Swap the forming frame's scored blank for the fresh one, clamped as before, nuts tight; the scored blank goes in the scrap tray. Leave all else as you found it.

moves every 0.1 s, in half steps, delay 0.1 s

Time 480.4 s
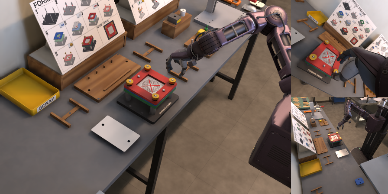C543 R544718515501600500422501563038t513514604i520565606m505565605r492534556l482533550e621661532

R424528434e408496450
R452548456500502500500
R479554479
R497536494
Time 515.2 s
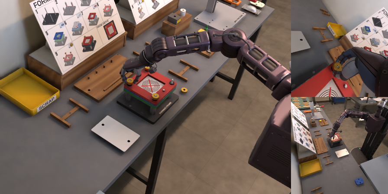C543 R507740524500600500402500522021t513522604i520555605m505555604r492533553l483533548e596684524

R504474499r500500498l500500498
R513456504m499491496r500500498l500500498
R543460520
R576478542r499500498l500500498
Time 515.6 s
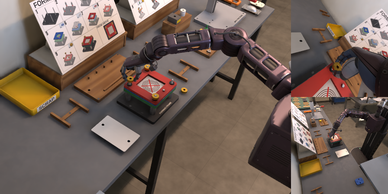C543 R508734525500600500402500522021t513521604i521555605m505554605r492533550l483533545e599680527

R596494553e591484556
R599496557t502515495m500493497r500501498l500501499e598486551
R598498555e597490543
R596498553
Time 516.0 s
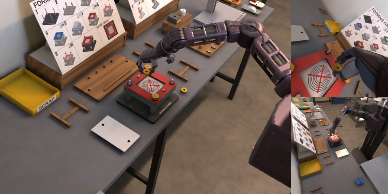C543 R527733536500600500402500522020t513521604i521554605m505554605r492534548l482534544e618678537

R598498555
R598502555t501515496r499501499l500501499
R594516554
R583536547
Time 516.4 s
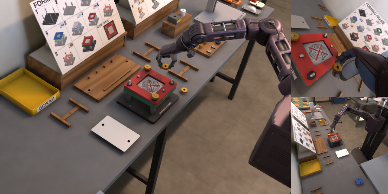C543 R547734547500600500402500522020t513521604i521554605m505554605r492535547l482535543e638680542

R561566532e552530509
R535592517e519532505
R515606506
R504606501
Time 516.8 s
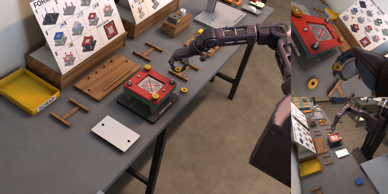C543 R557745553500600500402500522021t513521604i521554605m505554605r491535547l482535543e644685544

R502588498
R499562496
R500532498
R500510498
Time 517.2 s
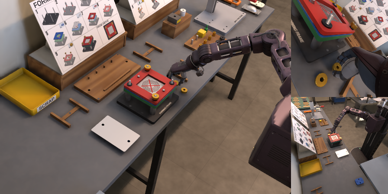C543 R558764554501600500402501522021t513521604i521554605m505554605r491535547l482535543e641693544

hold
R501498496
hold
hold
Rt500508498i499496499m500497499
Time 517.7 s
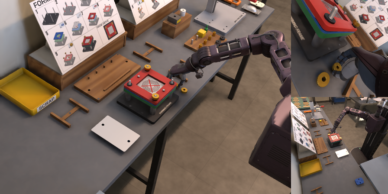C543 R558765554500600500402500522021t513521604i521554605m505554605r491535547l482535543e641694544

Rt500501500i500499500m500499500
Rt500498500i500502500m500502500
Rt500496500i500504500m500504500
Rt500493500i500510500m500510500r500500501l500500501
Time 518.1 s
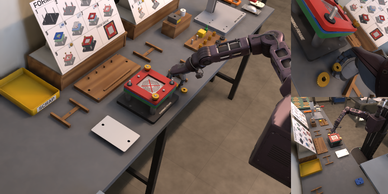C543 R558765554500600500402500522026t513518604i521556605m505556605r491535547l482535543e641694544

Rr500499505l501498502
Rt500498500i499506499r500499504l500498504
Rl500499503
R500482498i499500500r500500502l500500502
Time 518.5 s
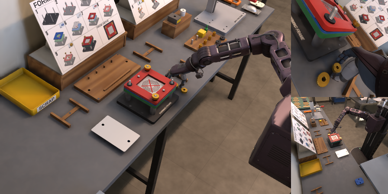C543 R558765554500600500402500522039t513514604i520565605m505565605r491534551l482533546e641694544

R500452498l500500503
R500420498r500500502l500500502e520466499
R500398498r500500502e518454498
R491392495500502500500l501500501
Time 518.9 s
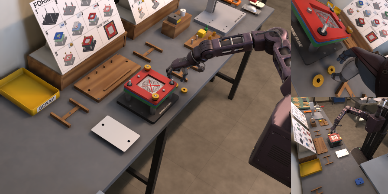C543 R558752554500600500402500522038t513514604i520565605m505565605r491534553l481533548e644688544

R477396493500508500500r500500502
R456416492500528500500
R434444491500560500500l500500501
R414472488500584500500e393460474
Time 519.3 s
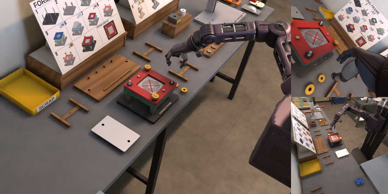C543 R550735553500600500409500541038t513514604i520565605m505565605r491534555l482533549e637680542

R399490486500594500500e361470459
R395498484502594500500e347486442
R401506485502590500500e349504428
R426520488502568502500
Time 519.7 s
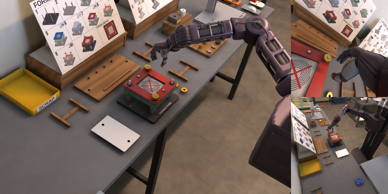C543 R530734551501600499451501587038t513514604i520565605m505565605r491534555l482533550e609676532

R458540492502536502500
R487542496
R500526498
hold
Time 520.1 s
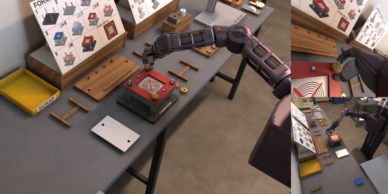C543 R525740550500600500465500594038t513514604i520565605m505565605r491534555l482533550e600681527

hold
hold
Rt500505500i500494500m500494500
Rt500503500i500498500m500498500
Rt501514498i500493499m500494499r500500499l500500499
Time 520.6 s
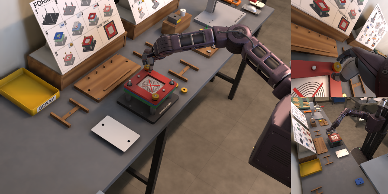C543 R525741550500600500465500594033t513516604i520562605m505562605r491534555l482533550e600681527

Rt500503500i500495500m500495500r501500500l501500500
Rt499502500r500500501
Rt499496501i500501500m500496501r500500501
Rt500506499i500496499m500498499
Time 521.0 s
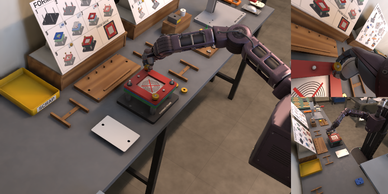C543 R524741550500600500465500594024t513521604i520558606m505557605r492534556l483533550e600681527

Rt502520494i499490497m500491496r500500498l500500498
R499498496500494500500t502525491i499487496m500490495
R500498498502462500500t502522492m500490496r500500497l500500498
R500498498502426500500t502523492i498487497m500488496l500500498
R500498498500404500500t503526490i497486496m500487495r500500498e558506538
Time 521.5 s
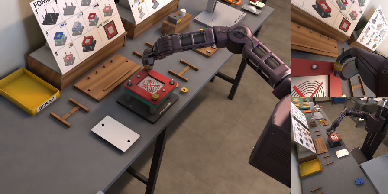C543 R525741550500600500450500587020t513523604i521556605m505555604r492534553l482533548e605681531

R500500498500400500500t503530487i497484495m499486494r500500498l500500498
R499500496500404500500t503532485i497483494m499485493r500500498
R499500496500408500500r500500498l500501498
R500500498500406500500i498482493r500500498
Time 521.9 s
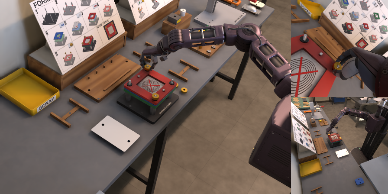C543 R525741550501600500407500537019t514524604i519555605m504554604r492534551l482533546e612686536

R500500498500406498500r500500498l500501498
R500500498500428500500t502530486i498483494m501486494r500501498
R499500496t501529488i497485495m501487495
Rt501526489i498486495m501489495l500501499
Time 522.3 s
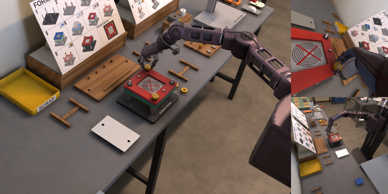C543 R524741550501600500401501486019t514523604i520555605m504554604r492534549l482534544e610693535

R501500496502498500500t500524491i498487496m500490496r500501499
Rt500521492i499489496m500491496
Rt500519494i498490497m500491497
Rt501500500i501509500m501509500l501500500
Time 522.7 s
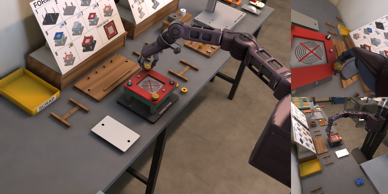C543 R524741550500600501402500482019t512523604i520555605m505555605r492535547l482535543e610694535

Rt501500500i501514501m501510501
Ri500515502m501512502
Rt500501500i501515500m501513501
Ri501515499m501512500
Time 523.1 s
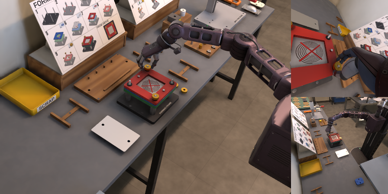C543 R525741550500600501402500482034t513522604i521570607m506566606r492535547l482535543e610694535

Ri502509499m500511499
Rm500508499
Rm500505499
hold
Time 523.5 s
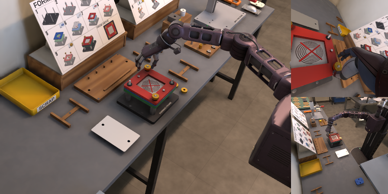C543 R525741550500600501402500482046t512522604i523581605m506580605r492535547l482535543e610694535

hold
R489500510500514500500
R479502521500530500500
R469502520500538500500
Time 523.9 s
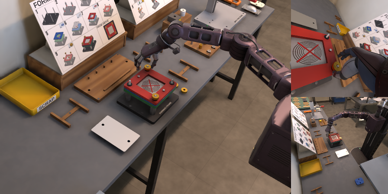C543 R524741551500600500401500488049t513519605i523581605m506581605r492535547l482535543e609694535

R463502509500538500500e469484478
R465500493500538502500e474482485
R471498480502536502500e484480490
R487498467502524500500e502482498
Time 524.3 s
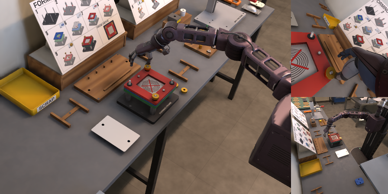C543 R517741553500600500401500514049t507520604i523581605m506581605r492535547l482535543e604692531

R506498459500512500500e515476508
R527500464e535478519
R542502480
R543502504
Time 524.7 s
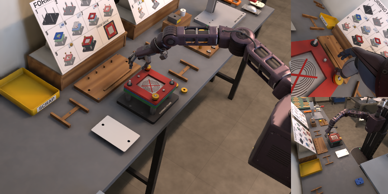C543 R519741546500600500402500522038t515530602i523581605m506581605r492535547l482535543e608686533

R536502523
R517500534
R499502538
R476502532
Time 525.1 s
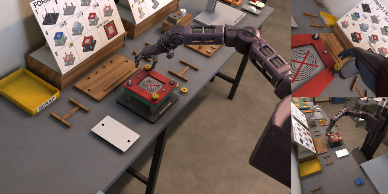C543 R524741552500600500403500522051t516518605i523581605m506581605r492535547l482535543e611687535

R462500515
R459500494
R466498474
R485498462
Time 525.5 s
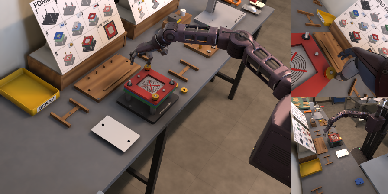C543 R518741554500600500403500522049t507519604i523581605m506581605r492535547l482535543e605690532

R504498455
R525500464
R542502480e539480523
R545504504
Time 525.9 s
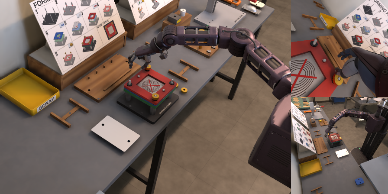C543 R519740547500600500402500522037t515531602i523581605m506581605r492535547l482535543e608686533

R537502521
R517502534
R497500539
R476502532
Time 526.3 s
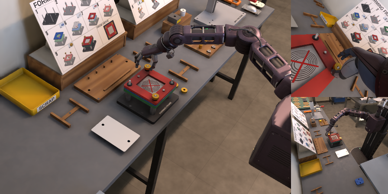C543 R524741552500600500403500522051t516517605i523581605m506581605r492535547l482535543e611687535

R462500515
R461500493
R466498474
R485498462
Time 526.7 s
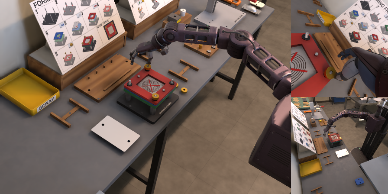C543 R518741554500600500403500522049t507519604i523581605m506581605r492535547l482535543e605690532

R504498455
R525500464e530474516
R540502480e537478521
R545504504
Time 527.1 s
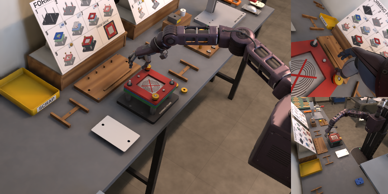C543 R518740547500600500402500522038t513531602i523581605m506581605r492535547l482535543e606687532

R538502523
R517500534
R497502539
R476502532
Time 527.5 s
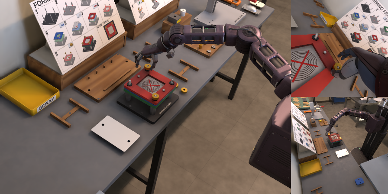C543 R524740551500600500402500522050t517519605i523581605m506581605r492535547l482535543e612686535

R462500515
R460498491
R468498474
R487498463
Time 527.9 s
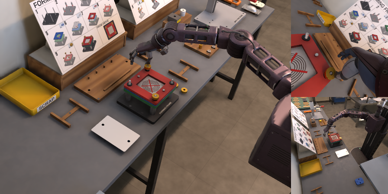C543 R517741553500600500402500522046t507523604i523581605m506581605r492535547l482535543e604689531

R504498457
R526498466
R540500480
R543502504e539486521
